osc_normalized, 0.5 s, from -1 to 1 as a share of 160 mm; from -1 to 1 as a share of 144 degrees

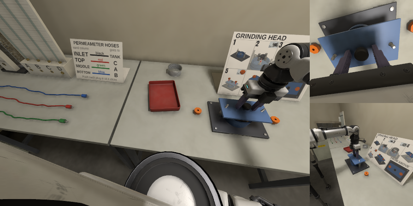R 631 -252 96, 0 0 -100, 16 -99 0, 52. Base. Camera 242 22 490, 59 18 -78, 29 -96 0

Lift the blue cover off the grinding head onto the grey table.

[0.001, 0.002, -0.003, 0.000, 0.000, 0.000, 0.77, 0.000, 0.000, 0.000]
